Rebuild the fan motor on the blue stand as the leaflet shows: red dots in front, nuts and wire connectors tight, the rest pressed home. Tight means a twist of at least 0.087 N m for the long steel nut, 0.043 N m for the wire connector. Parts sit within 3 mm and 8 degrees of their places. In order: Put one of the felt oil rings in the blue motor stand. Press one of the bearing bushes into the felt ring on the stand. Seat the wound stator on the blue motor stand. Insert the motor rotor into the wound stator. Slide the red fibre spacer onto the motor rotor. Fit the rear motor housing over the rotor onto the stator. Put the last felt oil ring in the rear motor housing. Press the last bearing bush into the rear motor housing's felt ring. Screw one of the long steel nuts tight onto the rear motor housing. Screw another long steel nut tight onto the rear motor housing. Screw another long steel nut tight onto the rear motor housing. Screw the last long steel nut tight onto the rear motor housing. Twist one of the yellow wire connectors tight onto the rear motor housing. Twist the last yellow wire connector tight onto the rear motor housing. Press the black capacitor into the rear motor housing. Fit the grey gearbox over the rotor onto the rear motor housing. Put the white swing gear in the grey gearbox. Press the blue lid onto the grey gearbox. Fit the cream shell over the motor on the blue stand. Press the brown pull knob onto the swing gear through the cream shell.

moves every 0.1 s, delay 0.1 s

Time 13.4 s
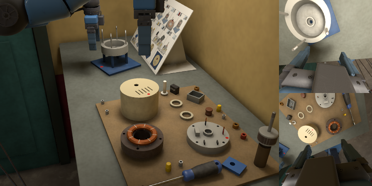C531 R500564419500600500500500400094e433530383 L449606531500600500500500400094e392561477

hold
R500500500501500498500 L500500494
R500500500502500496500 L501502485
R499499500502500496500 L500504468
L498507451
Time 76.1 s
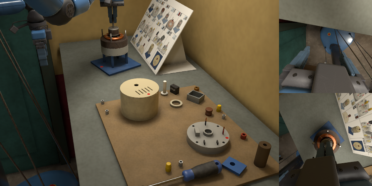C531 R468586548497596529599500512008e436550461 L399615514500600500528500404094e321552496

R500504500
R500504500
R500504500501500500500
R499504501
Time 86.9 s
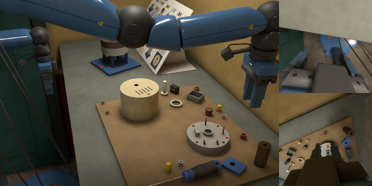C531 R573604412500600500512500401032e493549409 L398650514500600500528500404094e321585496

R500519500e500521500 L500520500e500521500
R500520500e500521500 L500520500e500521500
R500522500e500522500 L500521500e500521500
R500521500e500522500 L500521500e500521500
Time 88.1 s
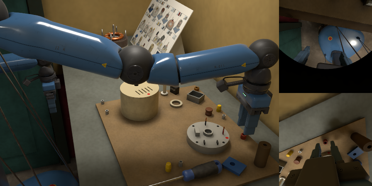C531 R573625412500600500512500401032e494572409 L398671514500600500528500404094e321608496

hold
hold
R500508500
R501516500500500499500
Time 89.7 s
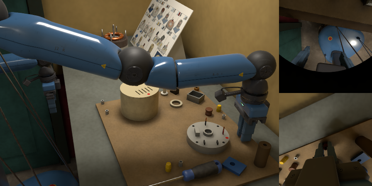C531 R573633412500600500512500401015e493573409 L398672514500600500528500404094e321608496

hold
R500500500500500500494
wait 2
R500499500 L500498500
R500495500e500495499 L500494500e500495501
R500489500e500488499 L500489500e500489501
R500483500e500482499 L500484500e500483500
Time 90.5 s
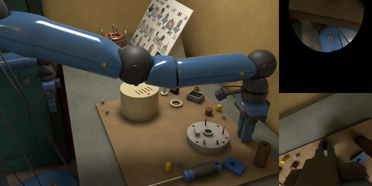C531 R573631412500600500512500401015e493572409 L399670514500600500528500404094e321607496

R500478500e500480499 L500479500e500480500
R500474500e500480499 L500475500e500479500
R500475500e500480499 L500475500e500479500
R499478500e500480499 L500477500e500479500
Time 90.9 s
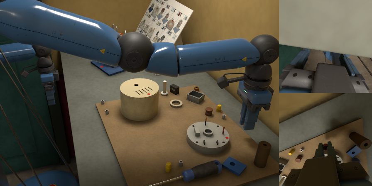C531 R574621412501600500512500401015e493563409 L399660514500600500528500404094e321599496

R499479500e500480499 L500479500e500479500
R500479500e500479499 L500480500e500479500
R500479500e500479499 L499479500e500479500
R500481500e500480499 L499480500e500479500
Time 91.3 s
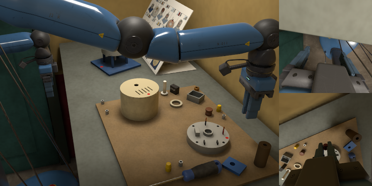C531 R573613412500600500512500401015e493554409 L399651514500600500528500404094e321590496

R500481500e500480499 L500481500e500480500
R500479500e500480499 L500480500e500480500
R500479500e500480499 L500480500e500480500
R499481500e500481499 L500480500e500480500
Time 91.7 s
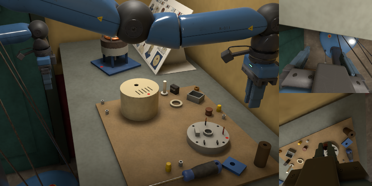C531 R574604412501600500512500401015e493545409 L399642514500600500528500404094e321581496

R499480500e500480499 L500480500e500480500
R500480500e500480499 L500480500e500479500
R500480500e500479499 L500481500e500480500
R500480500e500480499 L500480500e500480500
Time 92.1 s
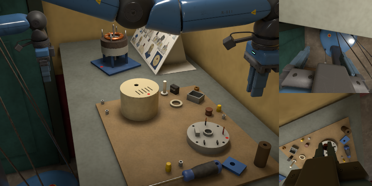C531 R573594412500600500512500401015e493536409 L399632514500600500528500404094e321572496

R500482500e500480499 L500482500e500480500
R500487500e500481499 L500487500e500481500
R500492500e500488499 L500493500e500488500
R500497500 L500497500
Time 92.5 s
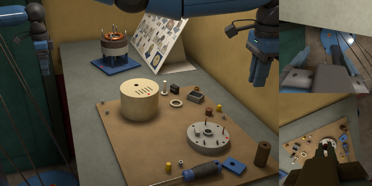C531 R573587412500600500512500401015e493527409 L399626514500600500528500404094e321563496

hold
hold
hold
R499493507500499500500
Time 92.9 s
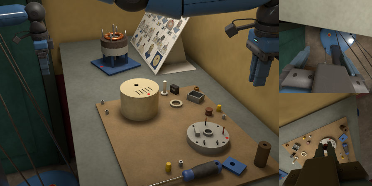C531 R573587412500600500512500401015e493526409 L399625514500600500528500404094e321562496

R497488517500497500500
R492487534500494500500
R488488549500492500500
R484491557500490500500
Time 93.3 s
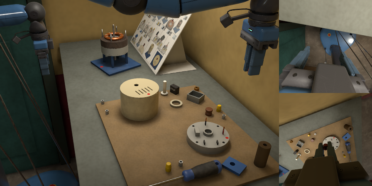C531 R571583423501600500518500402015e492529413 L399625514500600500528500404094e321562496

R480493559500489500500
R477495559500489501500
R476496559501489501500
R475496559501489500500
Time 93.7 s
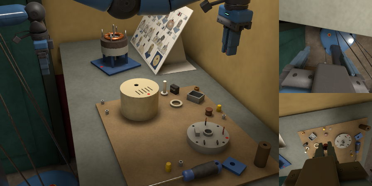C531 R562580449500600500534500406015e487536426 L399625514500600500528500404094e321562496

R473496559500490500500
R469497558500490500500
R466498557500489500500
R463500554500489501500
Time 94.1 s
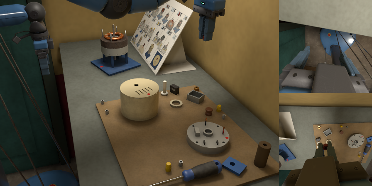C531 R549578475501600500549500413015e480539439 L399625514500600500528500404094e321562496

R462499552501489501500
R461499551501489500500
R459500550500489500500
R458500548500489500500
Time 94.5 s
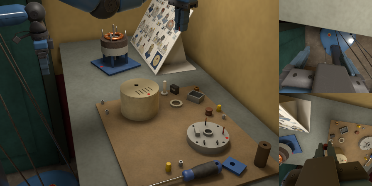C531 R531578498501600500563500422015e471542451 L399625514500600500528500404094e321562496

R457500547500489500500
R455500544500489501500
R452500542500489501500
R451502540501489500500
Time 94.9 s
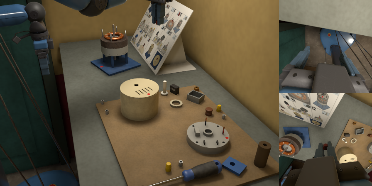C531 R511579519500600500575500434015e461543461 L399625514500600500528500404094e321562496

R449504538501489500500
R447505536500489500500
R445505534500489500500
R446507531500490501500
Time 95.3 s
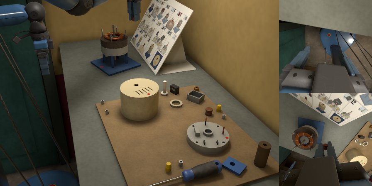C531 R488580535501600500586499448015e449545469 L399625514500600500528500404094e321562496

R451508526500490501500
R465508518500492500500
R479507510501496500500
R491504504
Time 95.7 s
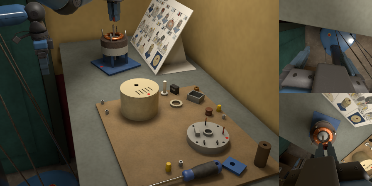C531 R469584545501600500592499460015e438546474 L398625514500600500528500404094e321562496

R498502501
hold
hold
hold
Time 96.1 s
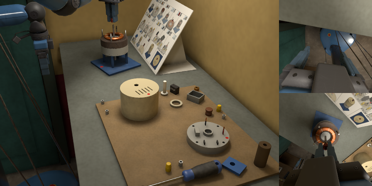C531 R468585546500600501592500460015e437546474 L399625514500600500528500404094e321562496

R500501500499499500500
R501503500
R502505501
R501505501
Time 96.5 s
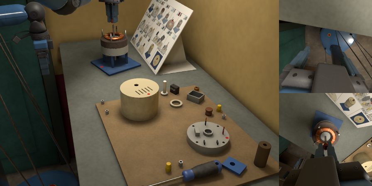C531 R468586546500600500592500461015e437546474 L399625514500600500528500404094e321562496

R500505500
R500506500
R500506500
R500505500
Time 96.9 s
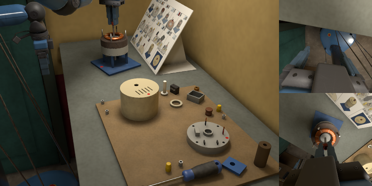C531 R468588546500600500592500461015e437546474 L399625514500600500528500404094e321562496

R500505500
R500505500
R500505500
R500505500
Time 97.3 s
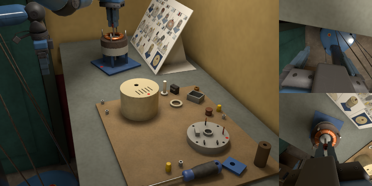C531 R468591546500600500592500461015e437547474 L399625514500600500528500404094e321562496

R500505500
R500505500
R500505500
R500505500
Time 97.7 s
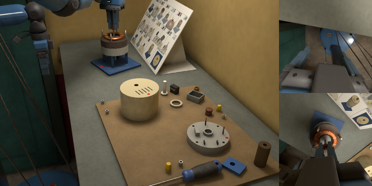C531 R468593546500600500592500461015e437547474 L399625514500600500528500404094e321562496

R500505500
R500505500
R500505500
R500505500
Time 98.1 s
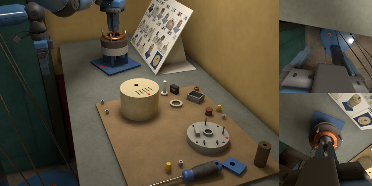C531 R468596546500600500592500461015e437547473 L399625514500600500528500404094e321562496

R500505500
R500504499
R500505499
R500505500
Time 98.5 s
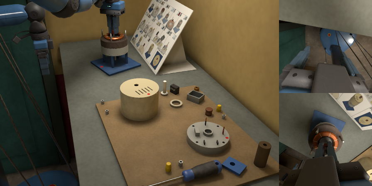C531 R468598546500600500592500461015e437548473 L399625514500600500528500404094e321562496

R500506500
R500506500
R500505500
R500505500
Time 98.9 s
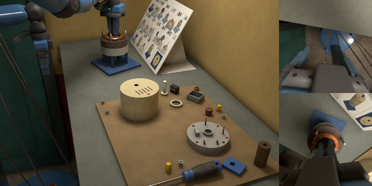C531 R468601546500600500592500461015e437548473 L399625514500600500528500404094e321562496

R500504500
R500502499
hold
hold
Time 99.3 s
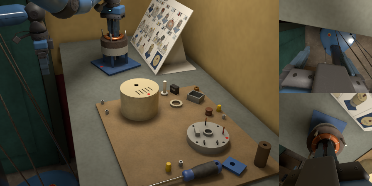C531 R468602546500600500592500461015e437548473 L399625514500600500528500404094e321562496

R500500500500500500514
R500499500500500500509
hold
hold
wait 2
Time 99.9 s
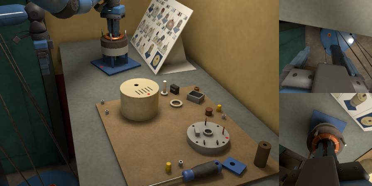C531 R468602546500600500592500461015e437548473 L399625514500600500528500404094e321562496

hold
hold
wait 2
R500490500
R500479500
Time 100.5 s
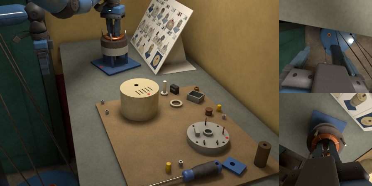C531 R468602546500600500592500461024e437548473 L399625514500600500528500404094e321562496

R502468499500501500500
R506462496500502500520
R521467487500506500500
R535480478499510501500
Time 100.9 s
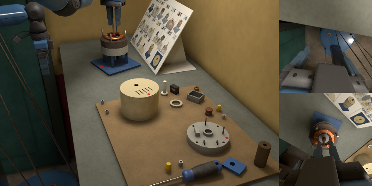C531 R471587545500600501591500459025e438547473 L398625514500600500528500404094e321562496

R546490469499513501500
R551496463500515500500
R550501460500515500500
R546504459500515500500
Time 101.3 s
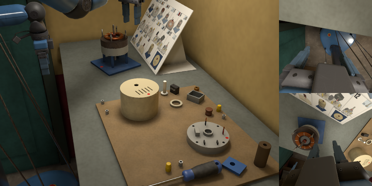C531 R491583531500600500580500441044e448547468 L399625514500600500528500404094e321562496

R544505457500516499500
R543506455499516499500
R542508452499516500500
R540509450500515500500
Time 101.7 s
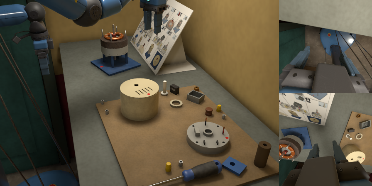C531 R511586511500600500564500423044e457550458 L398625514500600500528500404094e321562496

R536510448500515500500
R532510448500516500500
R529510447500516499500
R527510446499516499500
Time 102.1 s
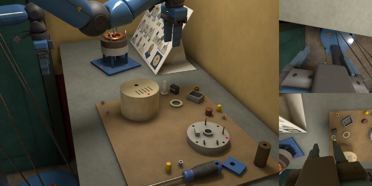C531 R527590488499600500543501410044e464553446 L399625514500600500528500404094e321562496

R525511444499516500500
R523512443500516500500
R520513442500516500500
R516513442499516500500
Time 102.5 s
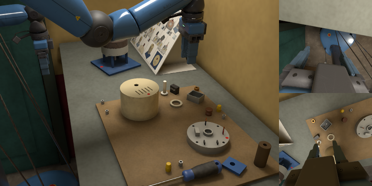C531 R538595463500600500520500402044e467557434 L399625514500600500528500404094e321562496

R512514441499515499500
R510515439500516499500
R507518438500516500500
R505519439500515500500
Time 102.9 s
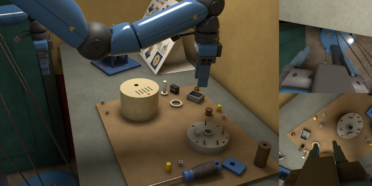C531 R544602437500600500495500400044e468561421 L399625514500600500528500404094e321562496

R501522443499514500500
R499524450499513500500
R498522466500509500500
R499517482500505500500
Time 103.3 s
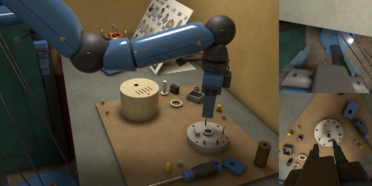C531 R544612413499600500475500403044e466564410 L399625514500600500528500404094e321562496

R500509494
R500503499
hold
hold
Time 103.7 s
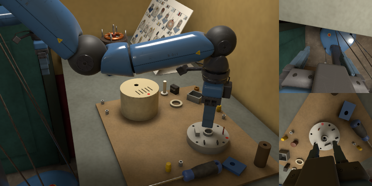C531 R544616410499600500472500404044e465564408 L399625514500600500528500404094e321562496

R503508501500500499500
R505517501
R504519501
R502517501 L500500500
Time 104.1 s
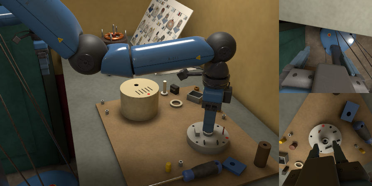C531 R546621410500600500472500404044e466564408 L399625514500600500528500404094e321562496

R501514500
R500511499
R500506499
hold
